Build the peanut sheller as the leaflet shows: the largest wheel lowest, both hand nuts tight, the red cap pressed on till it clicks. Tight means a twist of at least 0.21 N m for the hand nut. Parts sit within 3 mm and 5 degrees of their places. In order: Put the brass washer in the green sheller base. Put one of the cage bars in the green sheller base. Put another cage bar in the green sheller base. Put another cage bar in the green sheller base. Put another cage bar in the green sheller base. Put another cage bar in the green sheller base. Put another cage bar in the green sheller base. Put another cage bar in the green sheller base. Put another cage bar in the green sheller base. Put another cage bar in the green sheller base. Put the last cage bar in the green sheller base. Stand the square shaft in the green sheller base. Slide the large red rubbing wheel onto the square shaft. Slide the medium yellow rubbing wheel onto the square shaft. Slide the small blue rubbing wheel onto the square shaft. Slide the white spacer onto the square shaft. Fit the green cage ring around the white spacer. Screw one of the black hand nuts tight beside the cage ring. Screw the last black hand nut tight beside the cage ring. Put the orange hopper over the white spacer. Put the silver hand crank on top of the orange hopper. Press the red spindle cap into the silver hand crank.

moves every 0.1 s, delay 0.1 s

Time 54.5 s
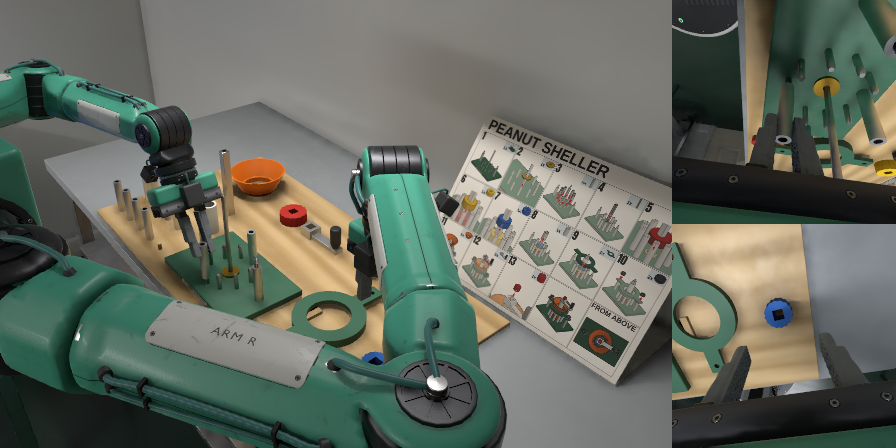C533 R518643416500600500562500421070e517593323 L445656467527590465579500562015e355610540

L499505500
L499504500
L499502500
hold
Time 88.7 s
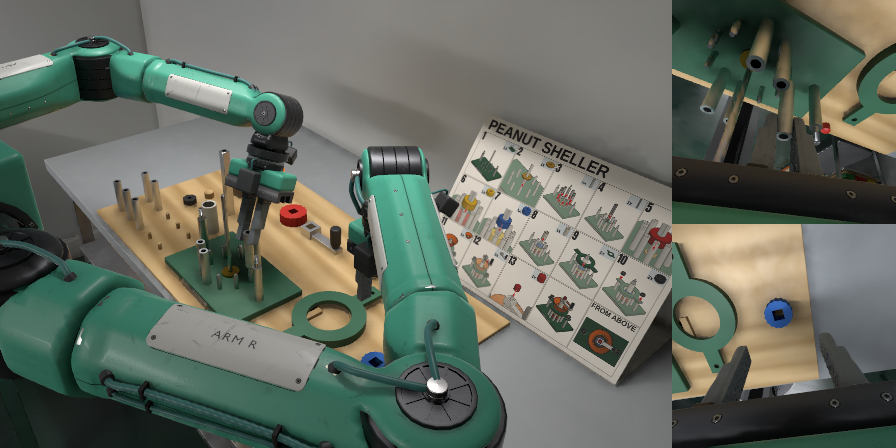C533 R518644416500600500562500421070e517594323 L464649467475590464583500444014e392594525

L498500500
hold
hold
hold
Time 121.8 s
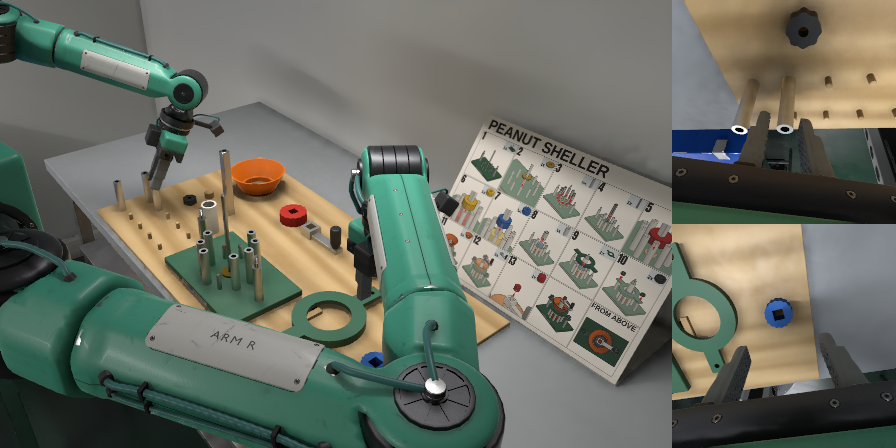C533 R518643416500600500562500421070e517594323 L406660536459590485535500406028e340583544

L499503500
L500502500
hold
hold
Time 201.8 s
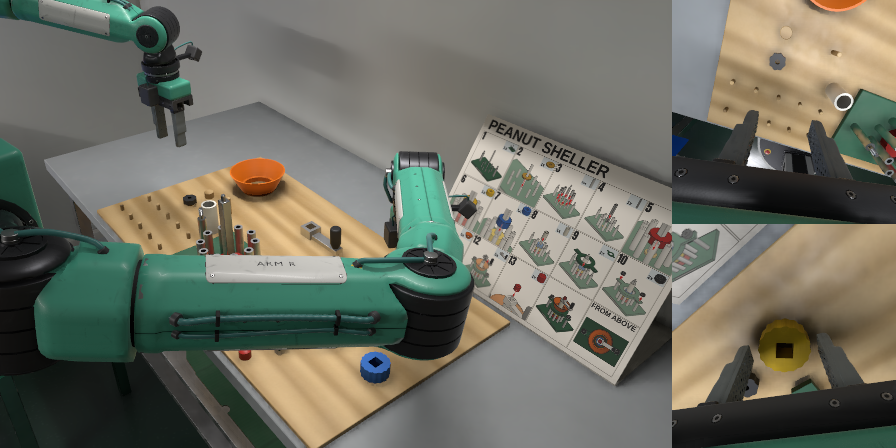C533 R534671468500600500520500402065e522606376 L420633533500600499575500433051e328562540

hold
R499500499
R499499499500500500494
hold
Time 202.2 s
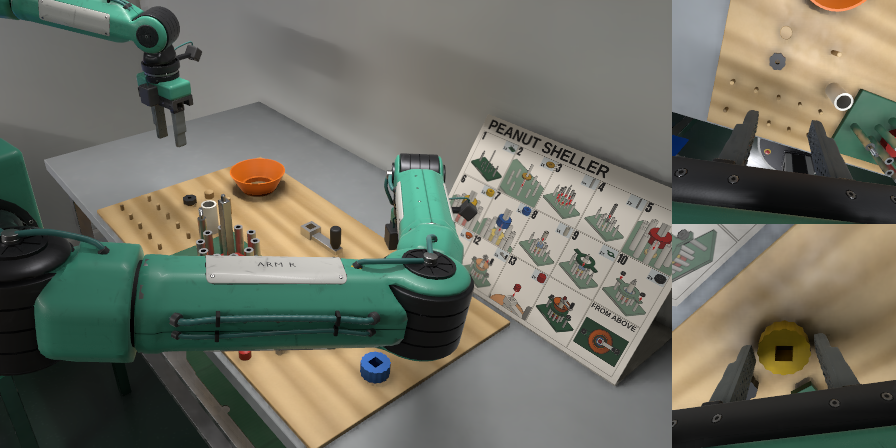C533 R534672468500600500520500402060e522606376 L420633533500600499575500433051e328562540

R500499499500500500494
hold
R499499499500500500494
hold
R499499500500500500494
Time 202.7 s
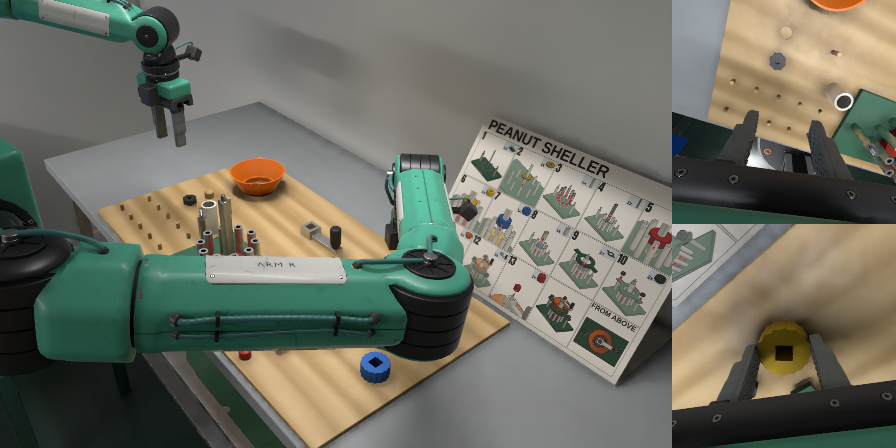C533 R534672468500600500520500402051e522606376 L420633533500600499575500433051e328562540

hold
hold
R499490499
R499480498
R498470498
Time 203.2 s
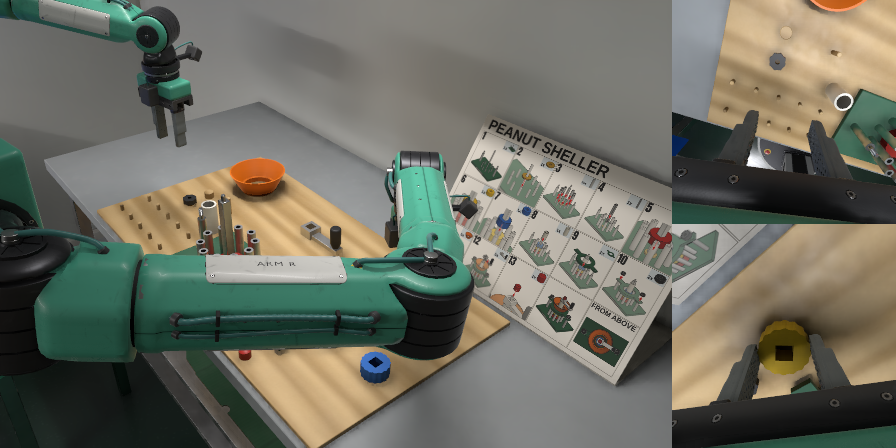C533 R534670468500600500520500402051e522606376 L420634533500600499575500433051e328562540

R495464499
R491462501500498500500
R487464502500496500500
R479468502500491500500
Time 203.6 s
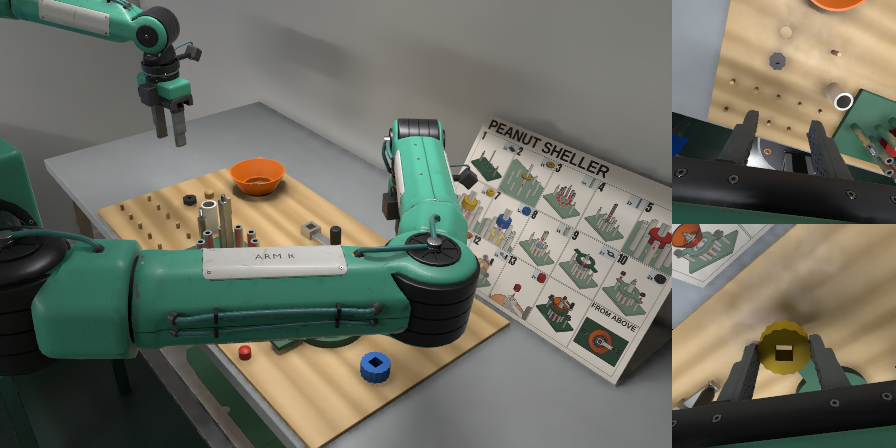C533 R532655468500600500522500403051e523600375 L420633532500600499575500433051e328562540

R472472501500487500500
R469473501499486500500
R467473502499486500500e499487508 Le503501499
R464474502500485500500
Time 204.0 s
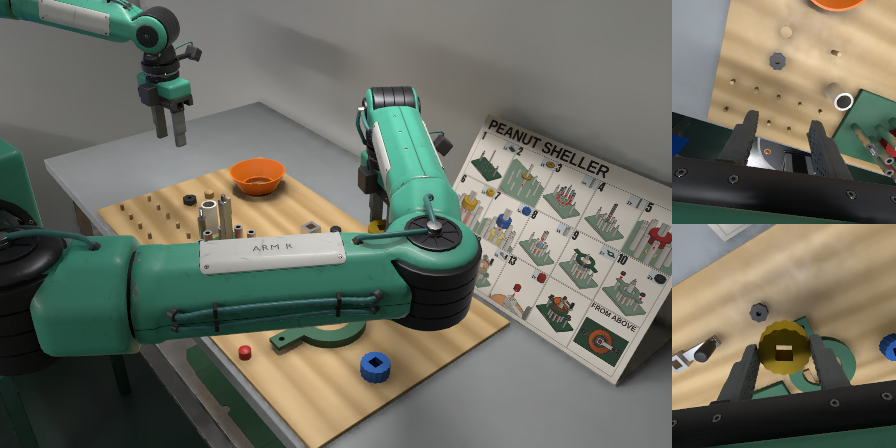C533 R522645469500600500537500407051e523595376 L420633532500600499575500433051e328562540

R462476502500485500500
R463476502500485500500
R464478501500485501500 L499499499
R464478501500485501500
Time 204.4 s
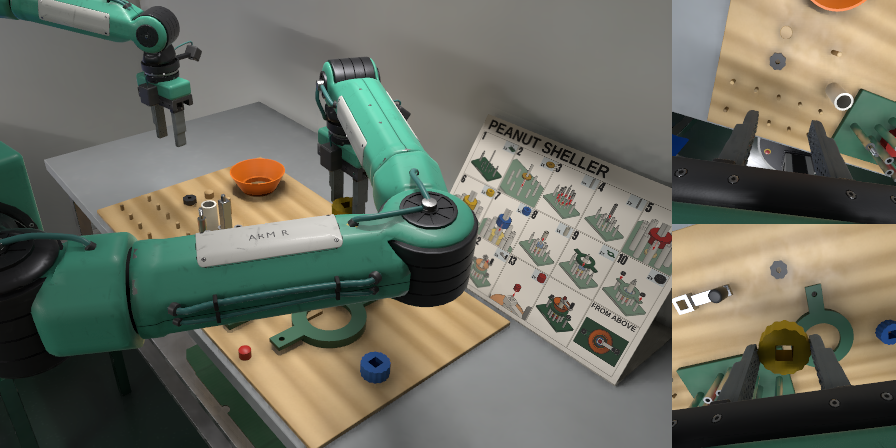C533 R507634470501600500557500418051e523590379 L420633533500600499575500433051e328562539

R462479502500486500500
R460482503500488500500
R459486504500490500500
R459491504
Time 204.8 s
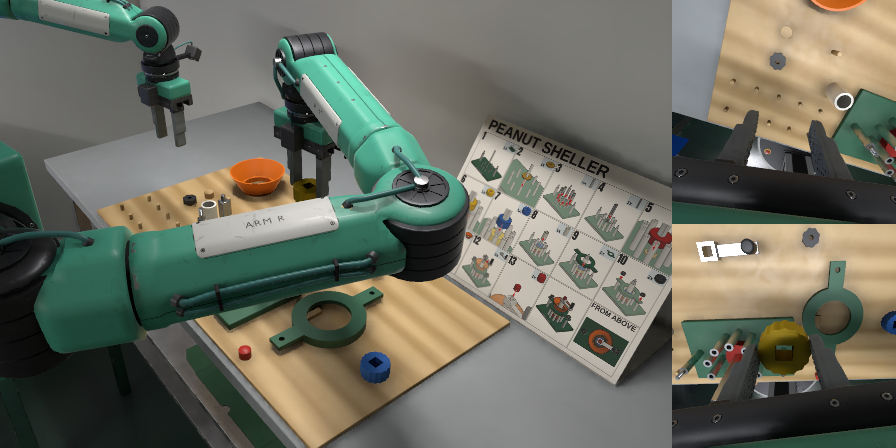C533 R488625472500600500574500432051e521586385 L420633532500600499575500433051e328562539

R461495503500498500500e493493520
R467498501
R475499500
R485499499
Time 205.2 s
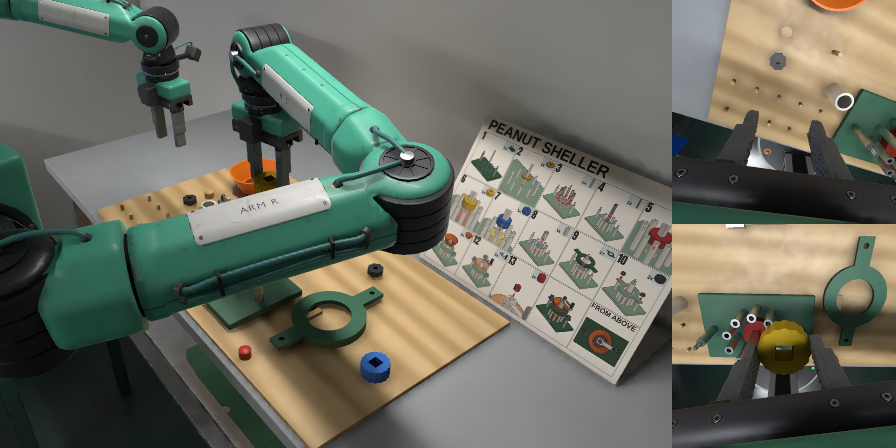C533 R473624473501600500576500435051e519583393 L420633533500600499575500433051e328562539

R492500499
R494500499
R495500499
R495499499
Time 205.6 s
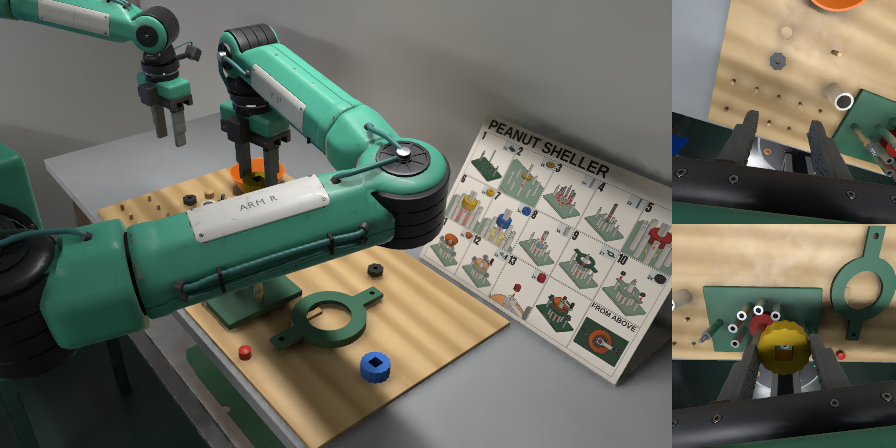C533 R470624474500600500576500435051e518583395 L420633533500600499575500433051e328562539

R495499500
hold
hold
hold
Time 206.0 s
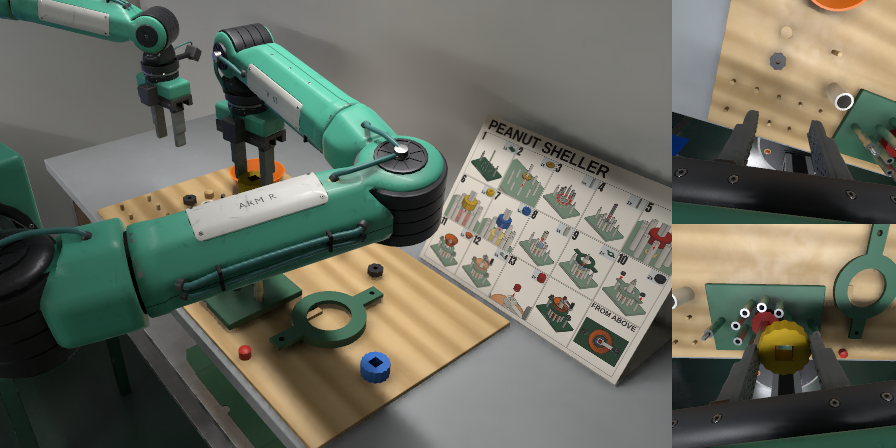C533 R468624474500600500576500435051e517583396 L420633533500600499575499433051e328562539

hold
hold
R500500498
R501500498
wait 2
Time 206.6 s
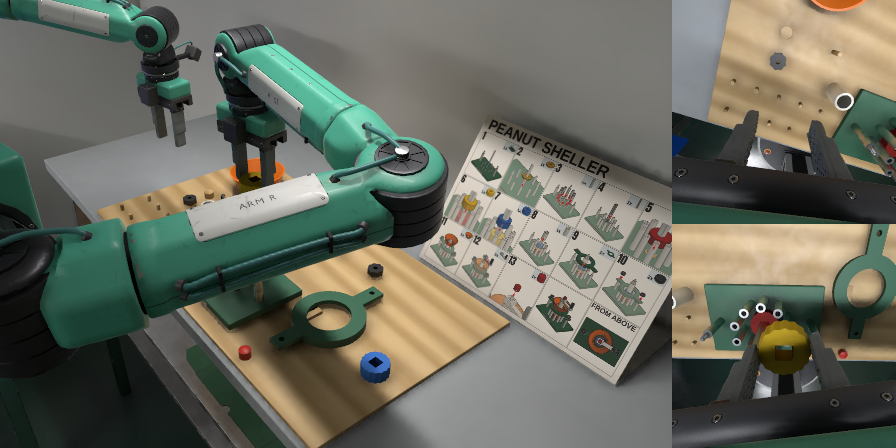C533 R468624474500600500576500435051e517584396 L420633533500600499575499433051e328562539

hold
R495499499
R490499499
R486498499500499500500
R483498499
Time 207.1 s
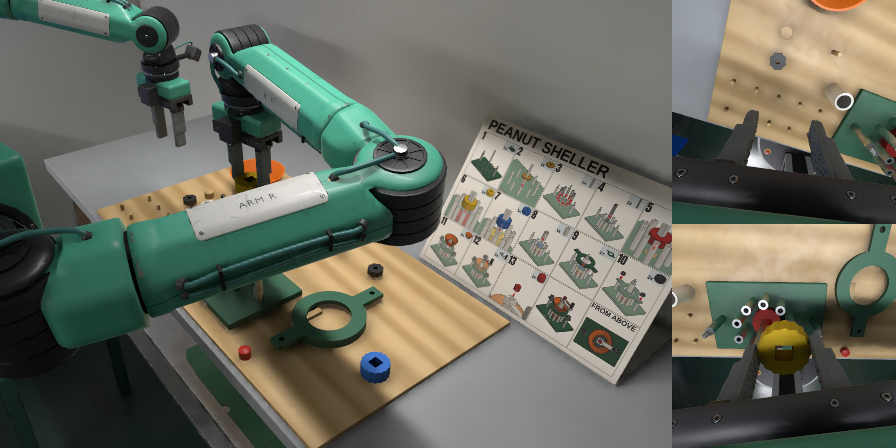C533 R466624474500600500576500435051e517583397 L420633533500600499575500433051e328562539

R481498500500499500500
R481499501500498501500
R481501502
R483502501500499500500
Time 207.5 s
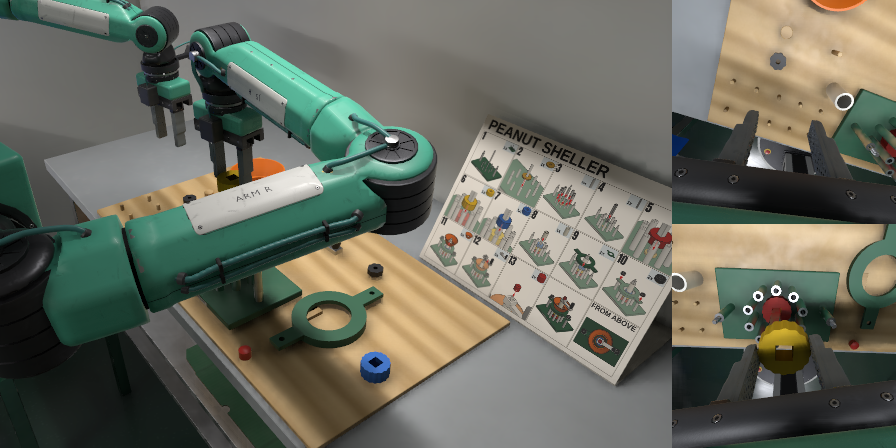C533 R459624474500600500577500437051e515583401 L420633533500600499575499433051e328562539

R489504500
R495505500
R499505499
R501503499
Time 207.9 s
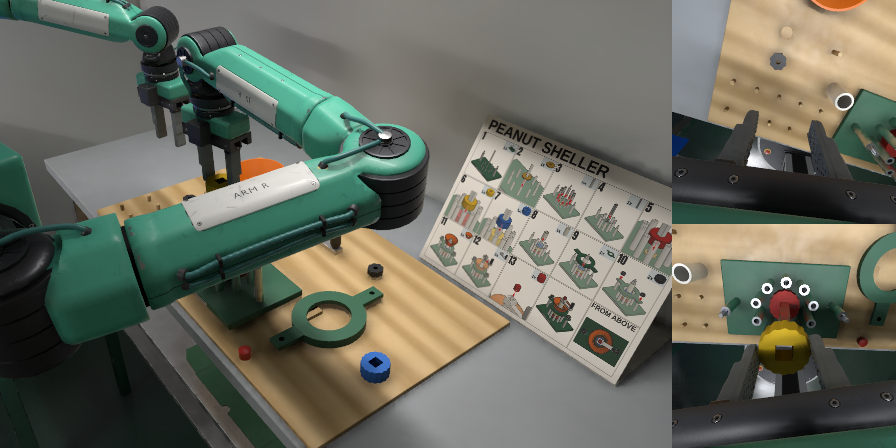C533 R454626475500600500578500437051e514584405 L420633533500600499575499433051e328562539

R501502498
R500502498
R500503498
R500503498
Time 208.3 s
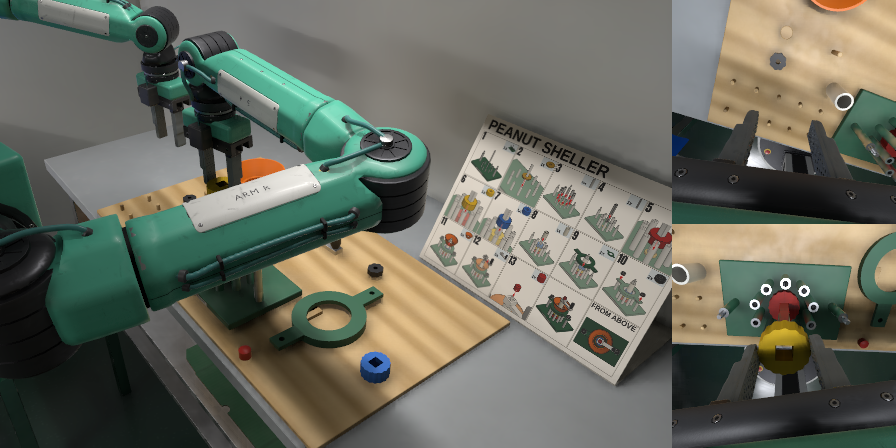C533 R454628475500600500578500437051e514584405 L420633533500600499575499433051e328562539

R499503499
R499503499
hold
hold
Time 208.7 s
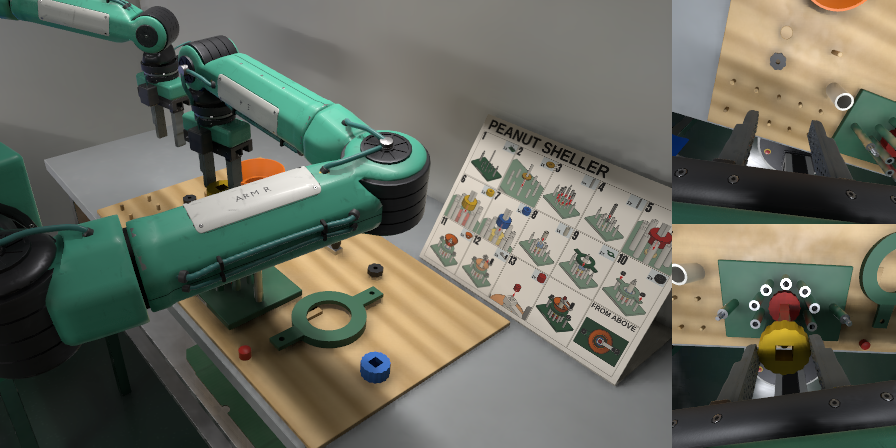C533 R454629475500600500578500437051e514585405 L420633533500600499575499433051e328562539

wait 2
R499499498
R499500498
hold
R500501499
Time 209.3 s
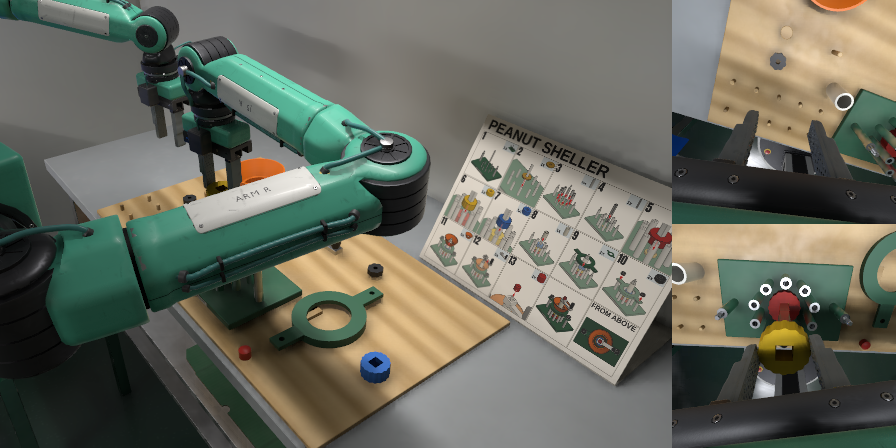C533 R454629475500600500578500437051e514586405 L420633533500600499575499433051e328562539

R501501499
R501501498
R500501498
hold
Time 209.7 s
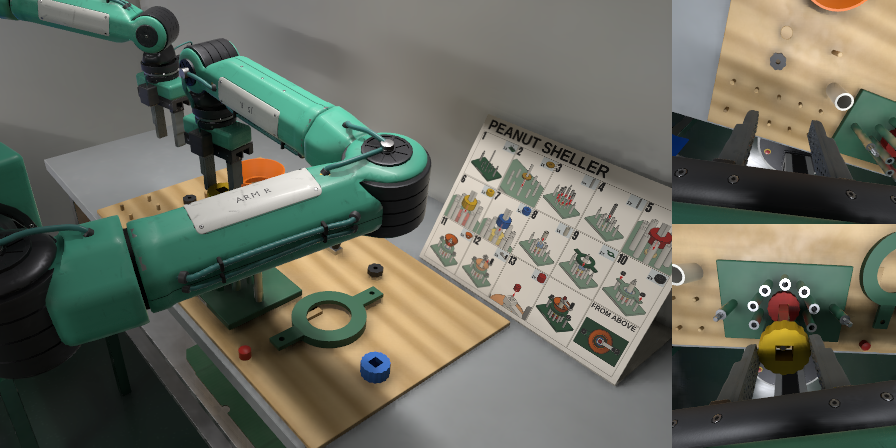C533 R455630475500600500578500437051e514586404 L420633533500600499575499433051e328562539

R499501499
hold
R500502499
R500499499
hold
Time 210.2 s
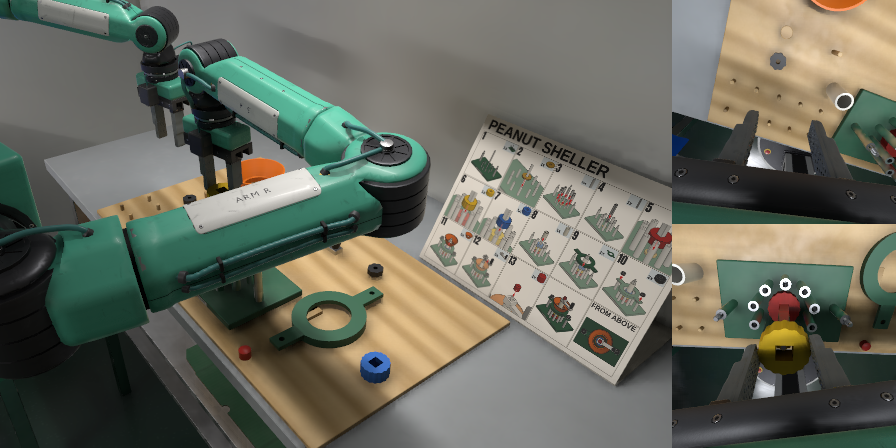C533 R454630475500600500578500437051e514586404 L420633533500600499575499433051e328562539

hold
hold
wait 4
R499500499
hold
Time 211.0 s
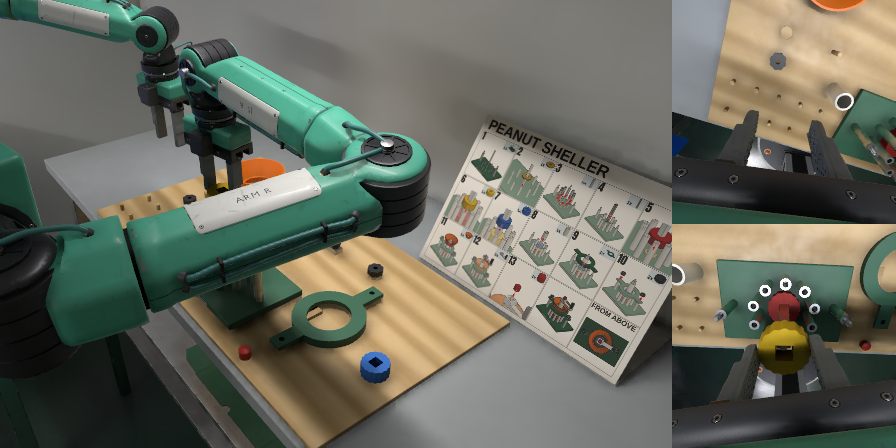C533 R454630475500600500578500437051e514586404 L420633533500600499575499433051e328562539

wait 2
R500500499
hold
R500500499
R500500499
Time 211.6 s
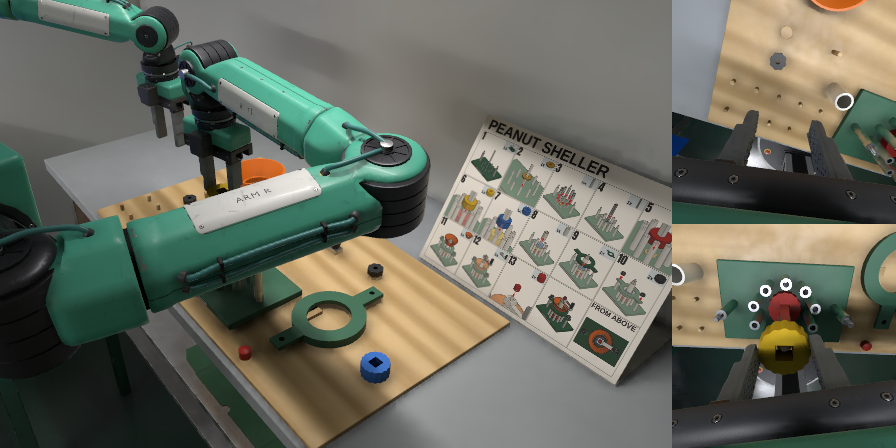C533 R454631475500600500578500437051e514586405 L420633533500600499575499433051e328562539

hold
hold
R499500498
hold
hold
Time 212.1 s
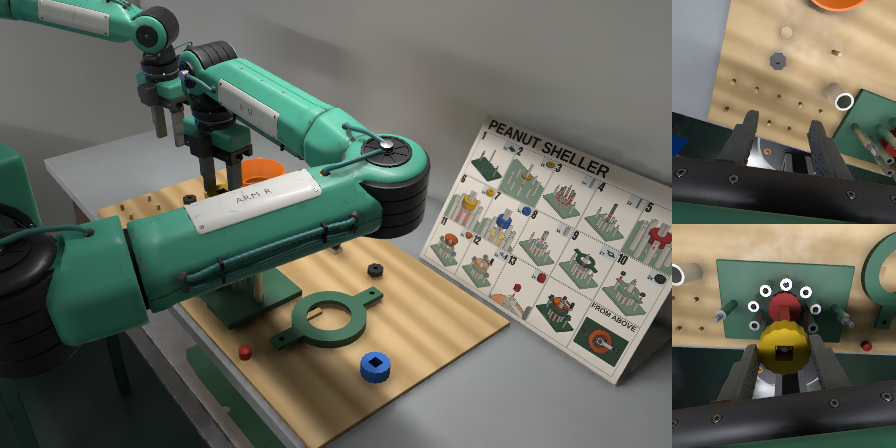C533 R454631475500600500578500437051e514587405 L420633533500600499575499433051e328562539

R500500498
R500502499
R500503499
R500504499
R500505499
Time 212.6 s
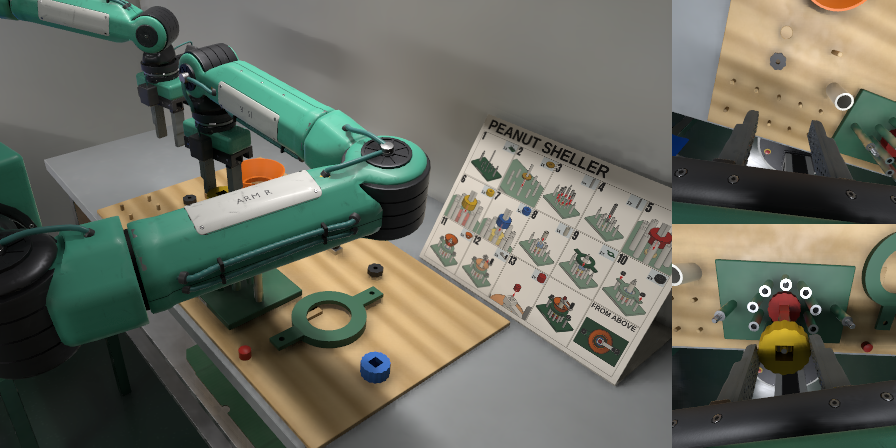C533 R454632475500600500578500437051e514587405 L420633533500600499575499433051e328562539

R500505499
R500505499
R500505499
R499505499
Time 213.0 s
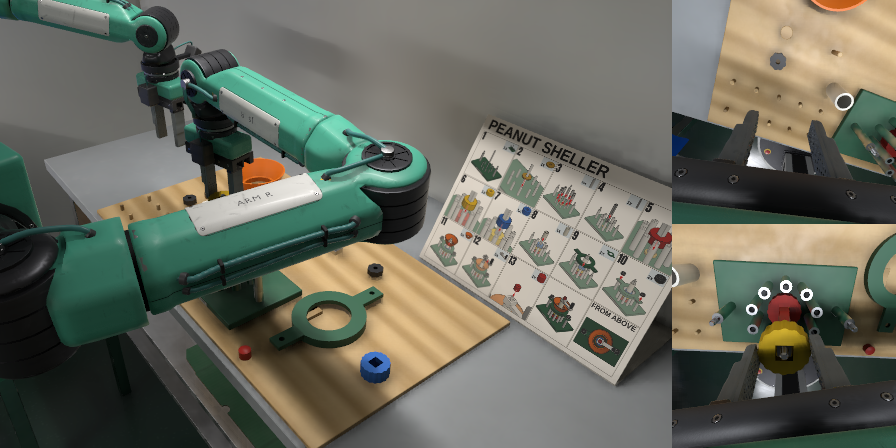C533 R454635475500600500578500437051e514589405 L420633533500600499575499433051e328562539

R499505499
R499504499
R499504499
R499505499
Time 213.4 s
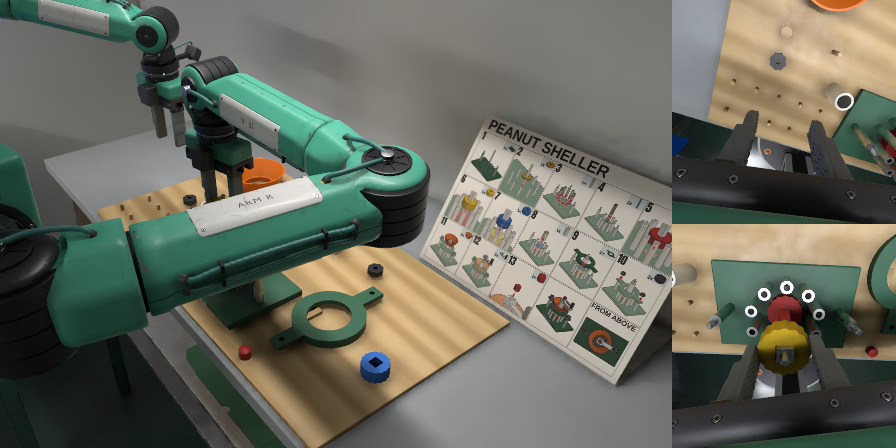C533 R454637475500600500578500437051e514590405 L420633533500600499575499433051e328562539

R499505499
R498505499
R498505499
R498505499
